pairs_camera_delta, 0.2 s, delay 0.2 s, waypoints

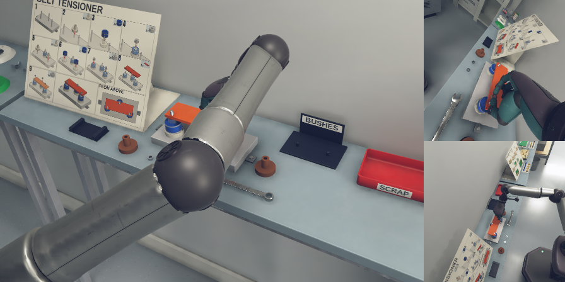R 20 -38 1074, 5 77 64, -79 -36 50, 2, tips 17 34 106, 19 58 108, 6 45 62, -10 43 56, -22 42 51. Base. Camera 1641, -6 -77 -64

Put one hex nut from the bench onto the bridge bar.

position x=+12 y=+3 z=+9 rotation rx=-0.1 ry=+0.7 rz=+0.1 grip=-2 thumb thumb_x=+0 thumb_y=+5 thumb_z=-3 index index_x=+1 index_y=-6 index_z=-3 middle middle_x=+0 middle_y=-1 middle_z=+1 ring ring_x=+0 ring_y=-1 ring_z=+0 little little_x=+1 little_y=-1 little_z=+1 | base forward=+0 left=+0 turn_left=+0.0
